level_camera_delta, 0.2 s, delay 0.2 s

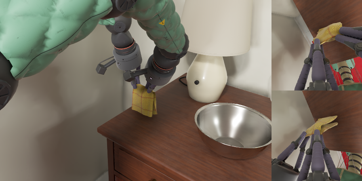R 52 399 772, -18 80 57, 76 48 -44, 5. L 4 405 814, 21 94 28, 75 3 -66, 7. Camera 1413, 1 47 88, 100 -1 0

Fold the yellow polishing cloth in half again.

R520501519523501480499 L519500519523501480499
